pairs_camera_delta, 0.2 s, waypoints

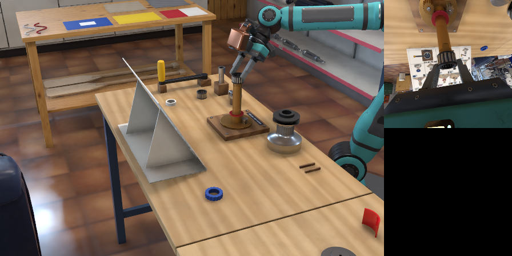R 164 -192 1676, -51 86 -3, 64 35 -69, 43. Camera 1648, -2 -88 -47

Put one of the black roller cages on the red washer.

position x=-1 y=+8 z=+5 rotation rx=+0.0 ry=+0.0 rz=+0.1 grip=-10
